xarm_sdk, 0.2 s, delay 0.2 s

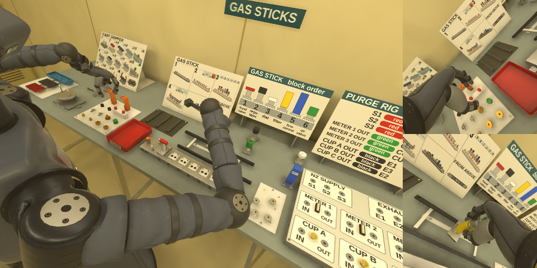R 630 -83 970, 1 0 -100, 97 22 1, 20, tips 15 30 124, 24 64 125, 6 64 125, -10 41 57, -22 40 52. L 401 390 1034, -1 0 -100, -100 0 1, 43, tips 15 -18 125, 23 -76 126, 6 -75 125, -10 -40 66, -21 -39 59. Base. Camera 117 -455 1520, 56 49 -66, 71 -70 8
right.set_servo_cartesian([630.3, -82.9, 969.7, 179.4, 0.1, 102.9])
right.set_gripper_position(173)
right.move_thumb(15.4, 29.6, 123.8)
right.move_index(23.8, 63.7, 125.2)
right.move_middle(6.3, 64.4, 125.1)
right.move_ring(-9.8, 40.9, 57.1)
right.move_little(-21.7, 40.3, 51.7)
left.set_servo_cartesian([400.6, 390.4, 1034.1, 179.6, 0.0, -89.9])
left.set_gripper_position(378)
left.move_thumb(15.0, -17.7, 124.6)
left.move_index(23.3, -75.6, 125.8)
left.move_middle(6.1, -75.3, 125.2)
left.move_ring(-9.8, -40.3, 66.0)
left.move_little(-21.0, -39.4, 59.2)
base.move(0.0, 0.0, 0.0)

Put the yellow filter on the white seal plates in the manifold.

right.set_servo_cartesian([537.9, -92.3, 974.8, 180.0, 0.0, 114.3])
right.set_gripper_position(45)
right.move_thumb(17.5, 54.9, 114.3)
right.move_index(21.7, 50.7, 121.0)
right.move_middle(6.0, 51.1, 119.7)
right.move_ring(-10.7, 42.6, 55.6)
right.move_little(-21.7, 41.5, 51.0)
left.set_servo_cartesian([400.3, 390.7, 1034.1, 179.6, 0.0, -89.9])
left.move_thumb(14.3, -18.3, 124.7)
left.move_index(23.4, -75.5, 125.8)
left.move_little(-20.7, -39.3, 59.3)
